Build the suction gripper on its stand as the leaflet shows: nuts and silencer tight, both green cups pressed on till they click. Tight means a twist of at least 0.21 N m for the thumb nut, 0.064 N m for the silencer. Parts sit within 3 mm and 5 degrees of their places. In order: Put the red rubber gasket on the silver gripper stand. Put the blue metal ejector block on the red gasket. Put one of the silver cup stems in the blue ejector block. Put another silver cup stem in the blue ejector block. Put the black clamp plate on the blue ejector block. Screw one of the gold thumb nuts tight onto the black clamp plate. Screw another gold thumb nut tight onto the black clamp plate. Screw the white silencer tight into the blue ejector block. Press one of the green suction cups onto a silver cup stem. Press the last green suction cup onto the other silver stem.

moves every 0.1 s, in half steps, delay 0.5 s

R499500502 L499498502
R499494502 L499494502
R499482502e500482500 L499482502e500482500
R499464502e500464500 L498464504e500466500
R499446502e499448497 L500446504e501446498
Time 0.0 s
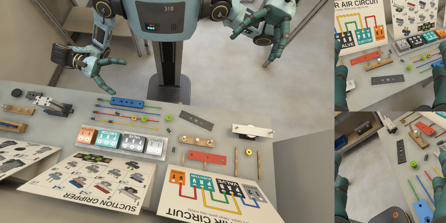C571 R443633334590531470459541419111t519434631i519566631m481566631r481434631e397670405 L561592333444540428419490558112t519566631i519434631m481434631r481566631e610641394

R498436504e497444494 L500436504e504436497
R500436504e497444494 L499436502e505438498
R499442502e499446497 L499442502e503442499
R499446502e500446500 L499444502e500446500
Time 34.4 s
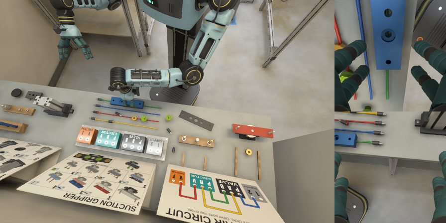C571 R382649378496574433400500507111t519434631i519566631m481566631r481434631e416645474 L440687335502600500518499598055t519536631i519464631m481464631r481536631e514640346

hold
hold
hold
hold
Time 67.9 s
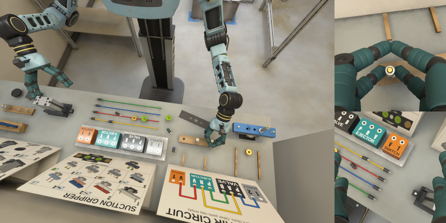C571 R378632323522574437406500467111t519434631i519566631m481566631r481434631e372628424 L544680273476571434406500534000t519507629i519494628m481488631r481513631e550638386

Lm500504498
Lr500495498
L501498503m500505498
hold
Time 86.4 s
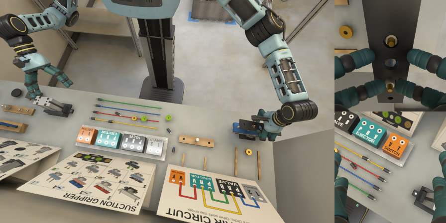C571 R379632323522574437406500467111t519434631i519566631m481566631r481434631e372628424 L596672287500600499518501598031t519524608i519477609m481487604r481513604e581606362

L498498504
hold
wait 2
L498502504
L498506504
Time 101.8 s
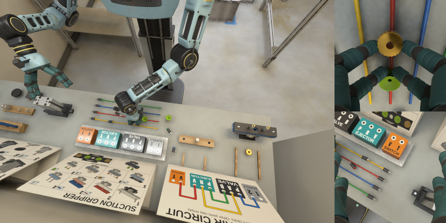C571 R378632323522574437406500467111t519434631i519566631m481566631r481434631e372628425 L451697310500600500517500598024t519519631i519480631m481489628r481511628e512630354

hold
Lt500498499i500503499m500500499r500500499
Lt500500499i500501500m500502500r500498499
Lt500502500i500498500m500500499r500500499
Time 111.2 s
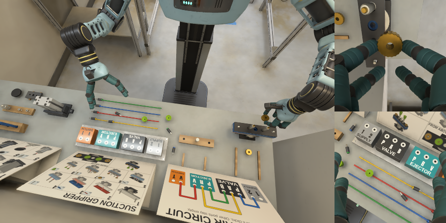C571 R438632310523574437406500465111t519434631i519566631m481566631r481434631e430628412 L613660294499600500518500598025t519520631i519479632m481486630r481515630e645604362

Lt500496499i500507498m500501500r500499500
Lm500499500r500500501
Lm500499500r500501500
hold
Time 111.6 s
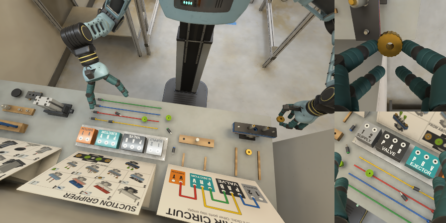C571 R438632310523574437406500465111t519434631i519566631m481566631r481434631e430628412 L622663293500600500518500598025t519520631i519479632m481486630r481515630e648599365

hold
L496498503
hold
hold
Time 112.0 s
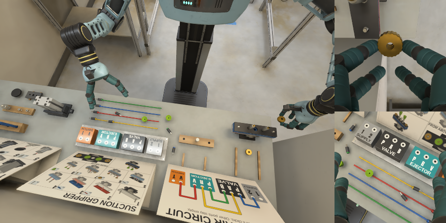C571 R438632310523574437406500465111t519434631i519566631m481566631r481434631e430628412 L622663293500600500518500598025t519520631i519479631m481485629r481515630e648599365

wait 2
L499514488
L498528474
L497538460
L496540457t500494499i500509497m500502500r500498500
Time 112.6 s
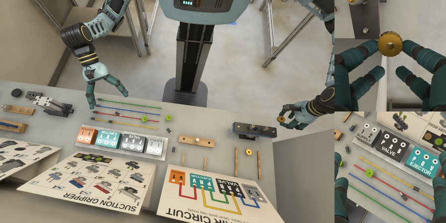C571 R438632310523574437406500465111t519434631i519566631m481566631r481434631e430628412 L622663293500600500518500598025t519520631i519479631m481485629r481515629e648599365

L495538459i500510497m500503500r500497500
L496536466t500493498i500511496m500504499r500496499
L496528478
L499520490t500494498i500509497m500501500r500499500
L501514498t500495499i500508498m500498501r500502501
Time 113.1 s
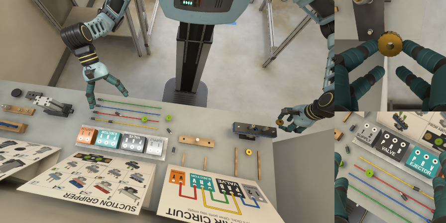C571 R438632310523574437406500466111t519434631i519566631m481566631r481434631e430628412 L622668288500600501518499598025t519520631i519479631m481485629r481515629e644605361

L501512503t500496499i500506498m500496501r500504501
L499510502t500497499m500496501r500504501
L499510502i500504499m500496501r500504501
hold
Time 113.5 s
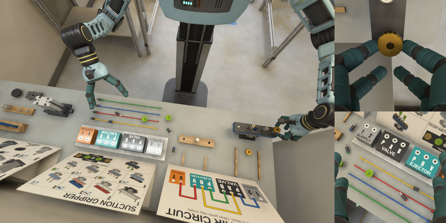C571 R438632310523574437406500466111t519434631i519566631m481566631r481434631e430628412 L621673283500600501518499598024t519520632i519480631m481489629r481512629e640610357

Lt500496499i500506499m500501500r500499500
Lt500495498i500508498m500503499r500497499
Lt500494498i500509497m500505498r500495498
Lt500493498i500510497
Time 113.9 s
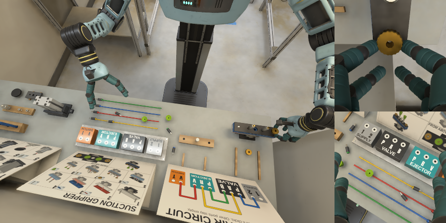C571 R438632310523574437406500465111t519434631i519566631m481566631r481434631e430628412 L621675283500600500518500598023t519519631i519480631m481485630r481515630e639610357

Li500511497m500504499r500496499
L498500504t500496499i500505499m500501500r500499500
L496496503t500501500i500499500m500498501r500502501
L494494490t500502500i500498500m500495501r500505501
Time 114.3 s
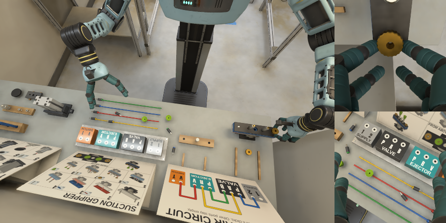C571 R438632310523574437406500465111t519434631i519566631m481566631r481434631e430628412 L621676283500600500518500598023t518519631i519480631m481487629r481513629e639611357

L490494467t500504500i500496500m500493501r500507501
L502496458t500503500i500496500
L526496464i500498500m500496500r500504500
L541498499
L539500550t500489498
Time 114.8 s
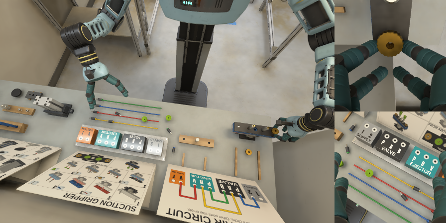C571 R438632310523574437406500465111t519434631i519566631m481566631r481434631e430628412 L621676283500600500518500598025t518520631i519479631m481488629r481512629e639611356

L513500577
L480496571t500498500m500496501r500504501
L452496547t500501500m500495501r500505501
L435498524i500501500
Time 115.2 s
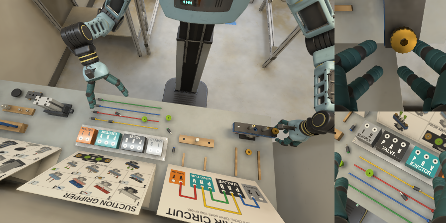C571 R438632311523574437406500465111t519434631i519566631m481566631r481434631e430628412 L624675278500600501518499598036t518528632i519476631m481482629r481518630e637611353

L427502492m500497501
L442500451502502501500i500518498
L479498430i500517497
L518498437i500506499m500499500
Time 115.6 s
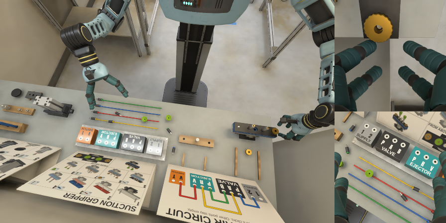C571 R438632311523574437406500465111t519434631i519566631m481566631r481434631e430628412 L625675287501600499517501598034t518523631i519472632m481480630r481520630e643607361

L549500460i500499500
L567498477r500501501
L572500505t499490499
L556500548t499484498
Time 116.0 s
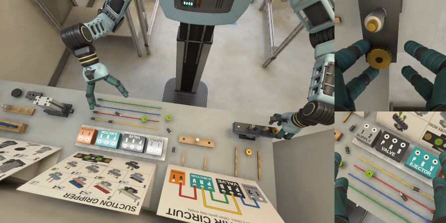C571 R437632311523574437406500466111t519434631i519566631m481566631r481434631e430628412 L615675282500600500517500599031t518524631i519476631m481477631r481523630e637612355

L519502574t500488498
L480496571t500498500
L449494548t500502501
L435496524
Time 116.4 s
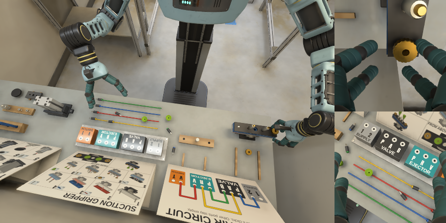C571 R438632311523574437406500465111t519434631i519566631m481566631r481434631e430628412 L623675278500600500517500598039t519532632i519476631m481476631r481525631e637611353

L427502492i500508499
L445500450t500501500i500518498
L479498430i500518498
L518498437i500506499
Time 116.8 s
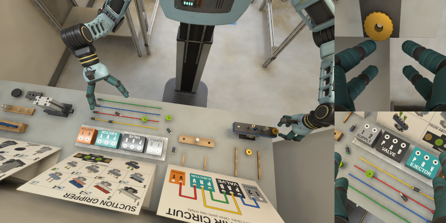C571 R438632310523574437406500465111t519434631i519566631m481566631r481434631e430628412 L625675288501600499517501599038t519522631i519468632m481476631r481525631e643607361

L546498461i500500501
L567498477i500497500
L571500507t499490499
L556502548t498484498i500498500
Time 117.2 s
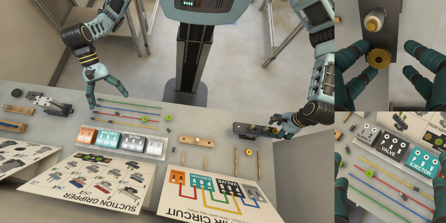C571 R437632311523574437406500466111t519434631i519566631m481566631r481434631e430628412 L615676282500600500517500599032t519524631i519476631m481476631r481525631e637612355

L519502574t499487497
L481496569t499498499
L450494546t500502500
L434496526t500504501
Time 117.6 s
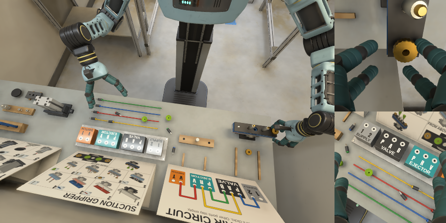C571 R437632311523574437406500465111t519434631i519566631m481566631r481434631e430628412 L623675278500600500517500598039t519532632i519476631m481476631r481525631e637611353

L429502493i500508499
L445500450i500518498
L480498428i500517497
L516498436i500506499
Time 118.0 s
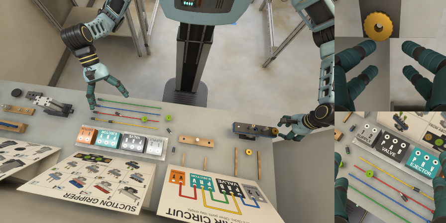C571 R438632310523574437406500465111t519434631i519566631m481566631r481434631e430628412 L625676288501600499517501599038t518522630i519468632m481476631r481525631e643607361

L546498461i500499500
L566498479
L573500508t499489499
L556502548t499484498
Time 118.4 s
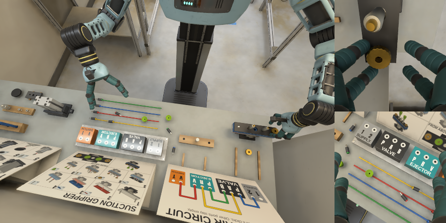C571 R437632311523574437406500466111t519434631i519566631m481566631r481434631e430628412 L615676282500600500517500599032t518524631i519476631m481476631r481525631e637612355

L519502574t499487498
L479496568t500498499
L449494548t500502500
L434496526t500504501
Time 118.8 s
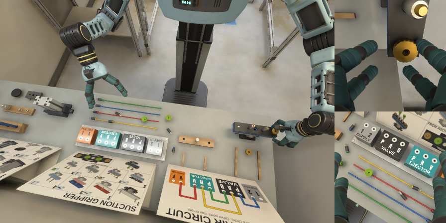C571 R438632311523574437406500465111t519434631i519566631m481566631r481434631e430628412 L623675278500600500517500598040t519532632i519476631m481476631r481525631e637611353

L429502493i500508499
L445500450i500518498
L480498428i500517498
L516496436i500506499
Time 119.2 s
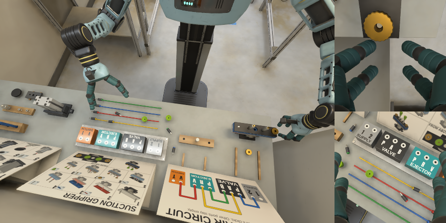C571 R438632310523574437406500465111t519434631i519566631m481566631r481434631e430628412 L625676287501600499517501599038t518522630i519468632m481476631r481525631e643607361

L546498461i500500501
L568498480i500497500
L573500508t499489498
L556502548t499484498
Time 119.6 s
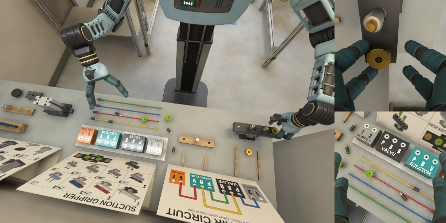C571 R438632311523574437406500466111t519434631i519566631m481566631r481434631e430628412 L615676284500600500517500599034t518525631i519474631m481476631r481525631e637612355

L519502574t499487497
L479496568t500498500
L450494546t500502501
L434496526
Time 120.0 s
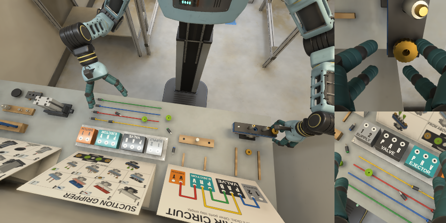C571 R437632311523574437406500465111t519434631i519566631m481566631r481434631e430628412 L622676278500600501517499598043t519535632i519476631m481476631r481525631e637611353

L429502493i500508499
L444500452t500501500i500517499
L480498428t500501500i500517499
L516498436i500506500
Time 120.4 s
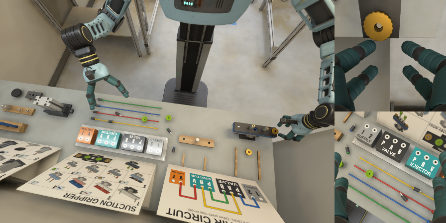C571 R438632310523574437406500465111t519434631i519566631m481566631r481434631e430628412 L625676287501600499517501599032t518521630i519473631m481476631r481525631e643607361

L546498461i500501500
L566498479i500498500
L573500508t499490499i500497500
L556502548t498484498i500498500
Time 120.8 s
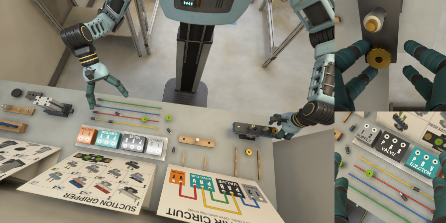C571 R438632311523574437406500466111t519434631i519566631m481566631r481434631e430628412 L615676284500600500517500599034t518524631i519474631m481476631r481525631e637612355

L519502574t499487497
L479496568t500498499
L450494546t500502500
L435496524
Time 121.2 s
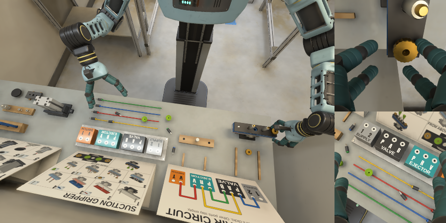C571 R437632311523574437406500465111t519434631i519566631m481566631r481434631e430628412 L621676278500600501517499598042t519536633i519477631m481476631r481525631e637611353

L430500517t500502501i500507499
Li500517498
L478498511i500518497
Li500514497
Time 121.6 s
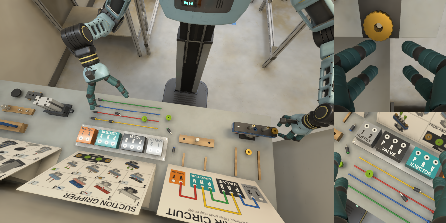C571 R438632310523574437406500465111t519434631i519566631m481566631r481434631e430628412 L625676287501600499517501599037t518522630i519469632m481476631r481525631e643607361

L494500506i500513497
Li500512497m500504500
Li500512498m500505500
Li500510498m500506500
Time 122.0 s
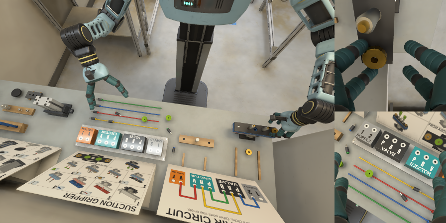C571 R438632310523574437406500466111t519434631i519566631m481566631r481434631e430628412 L616676289501600499517501599037t518524631i519471632m481473631r481525631e642609361

Li500509498m500508499
hold
Li500506498m500511498
Li500505498m500512498
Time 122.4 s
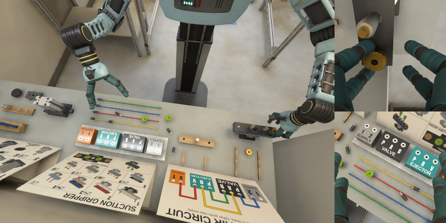C571 R438632310523574437406500466111t519434631i519566631m481566631r481434631e430628412 L616676288500600499517501599032t518524631i519476631m481471632r481525631e642609361

L497500494i500504499m500513498
L492500455m500513498
L496500427i500502499m500513497
L516498429i500498500
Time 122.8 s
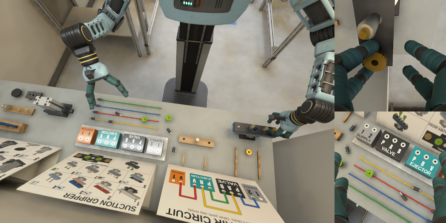C571 R438632310523574437406500466111t519434631i519566631m481566631r481434631e430628412 L616676289500600499517501599029t518524631i519479631m481470632r481525631e642609361

L539498453i500495501m500498500
L561496476i500494501m500493501
L572498500t499490498i500495501
L561500539t498484498m500495501
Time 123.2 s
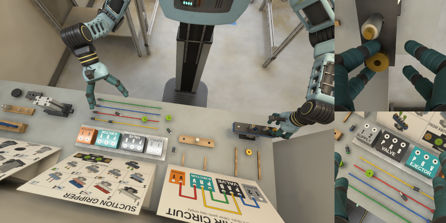C571 R438632311523574437406500466111t519434631i519566631m481566631r481434631e430628412 L615676283500600500517500598026t518524631i519483630m481481630r481525631e638612356

L527502572t499486498
L486498572t500497500
L455494550t500502500
L437496528
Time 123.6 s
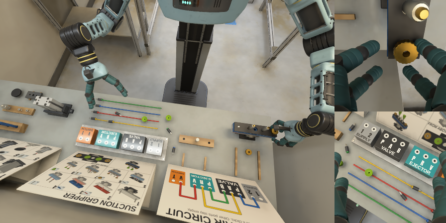C571 R437632311523574437406500465111t519434631i519566631m481566631r481434631e430628412 L621676278500600501517499598042t519537633i519478630m481479630r481525631e636612352

L428500502
L439500461i500516498
L472496430i500518498
L509496432i500508499
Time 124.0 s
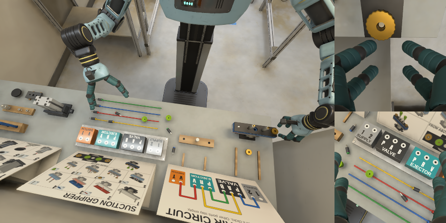C571 R438632310523574437406500465111t519434631i519566631m481566631r481434631e430628412 L625676287500600499517501598031t518521631i519474631m481476631r481525631e643607361

L540498456i500501500
L562500477t500498500i500498501
R504498500 L573500499t499491499
L561500539t498484498i500498500
